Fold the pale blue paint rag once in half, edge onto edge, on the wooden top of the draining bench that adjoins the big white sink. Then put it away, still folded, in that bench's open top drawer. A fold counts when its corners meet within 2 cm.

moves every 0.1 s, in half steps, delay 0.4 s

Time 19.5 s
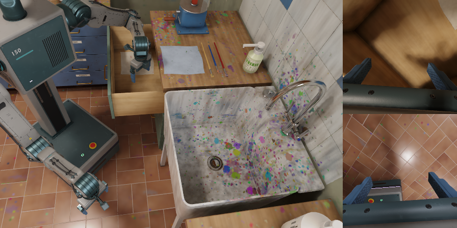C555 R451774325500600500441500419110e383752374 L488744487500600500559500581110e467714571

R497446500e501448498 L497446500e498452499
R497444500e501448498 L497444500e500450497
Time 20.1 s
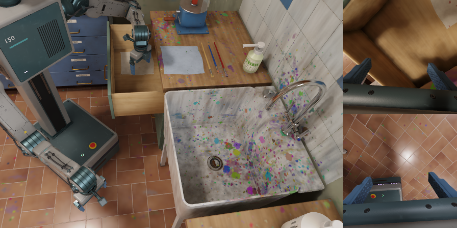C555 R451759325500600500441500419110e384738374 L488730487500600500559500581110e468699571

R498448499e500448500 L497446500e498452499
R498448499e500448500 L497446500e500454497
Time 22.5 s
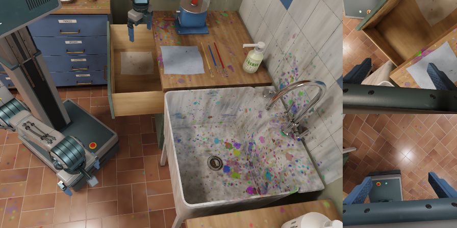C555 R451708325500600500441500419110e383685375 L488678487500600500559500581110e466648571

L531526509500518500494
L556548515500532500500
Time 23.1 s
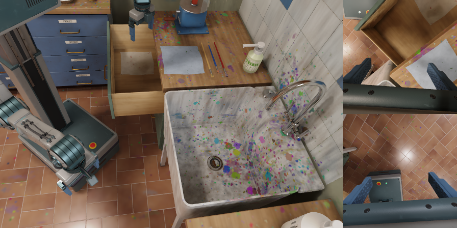C555 R451707325500600500441500419110e383685375 L492680488499600500564500577110e465648572

L596584526500556497496
L597584524500556497500
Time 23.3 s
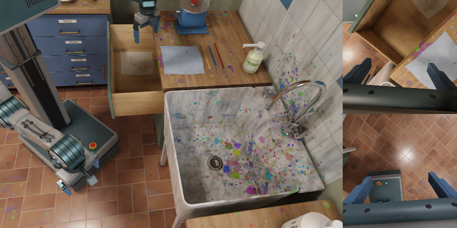C555 R451707325500600500441500419110e383685375 L499687490499600500574501567100e464650571

L597582524501554498500
L599576523501542498500
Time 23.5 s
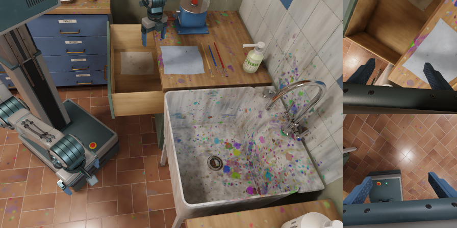C555 R451707325500600500441500419110e383685375 L508694492499600500584500554096e462654569

L597568519501528498500
L583552513500514497500
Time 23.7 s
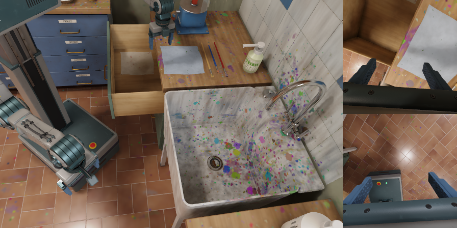C555 R451707325500600500441500419110e383685375 L517702495500600500592501539092e462658565

L561536509
L536516505
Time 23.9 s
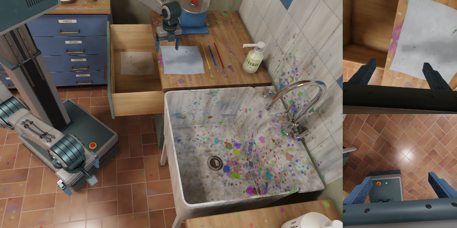C555 R451707325500600500441500419110e383685375 L525710497499600500597501524092e462663560

hold
hold
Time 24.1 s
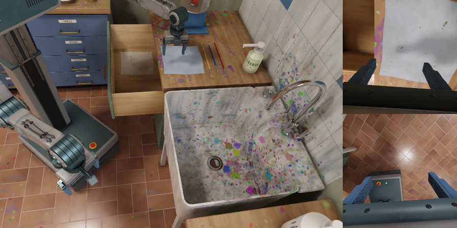C555 R451707325500600500441500419110e383685375 L534716499499600500599501516092e464667554

hold
hold
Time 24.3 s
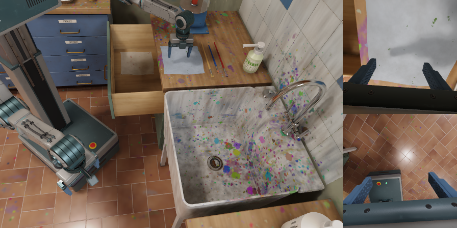C555 R451707325500600500441500419110e383685375 L539719500499600500599501515092e465668551

hold
hold
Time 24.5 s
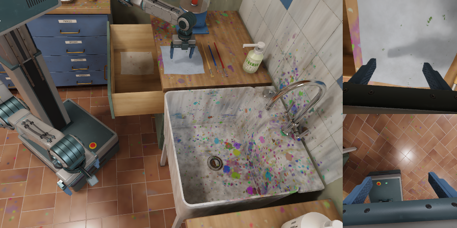C555 R451707325500600500441500419110e383685375 L541720500500600500599500515092e465668551

L496494499
hold
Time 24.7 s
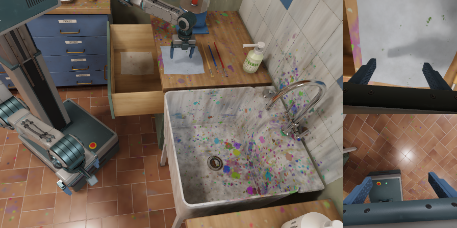C555 R451707325500600500441500419110e383685375 L541719500500600500599500515092e465668551

hold
hold
hold
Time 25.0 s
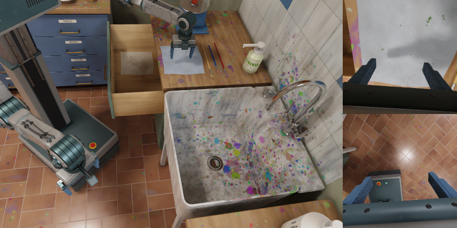C555 R451707325500600500441500419110e383685375 L541719500500600500599500515092e465668551

L497498500
L494502501
